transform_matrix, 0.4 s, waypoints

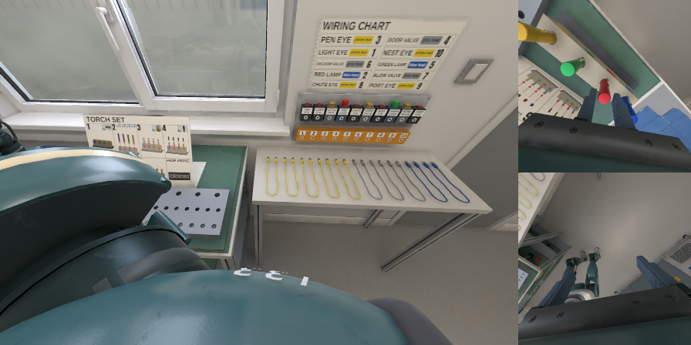R 381 -336 499, 0 0 -100, 0 -100 0, 110. L -27 804 174, -1 0 -100, -90 44 1, 29. Base. Head 38 44. Camera 94 50 583, 57 44 -70, 61 -79 0
right matrix: 1.000 -0.002 0.000 0.381 -0.002 -1.000 0.000 -0.336 0.000 0.000 -1.000 0.499; gripper: 0.110
left matrix: -0.436 -0.900 -0.009 -0.027 -0.900 0.436 0.000 0.804 0.004 0.008 -1.000 0.174; gripper: 0.029
base: 0.000 0.000 0.000
head: 0.659 0.769

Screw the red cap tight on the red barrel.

left matrix: 0.038 -0.999 -0.005 -0.027 -0.999 -0.038 -0.006 0.804 0.006 0.005 -1.000 0.174
head: 0.657 0.768
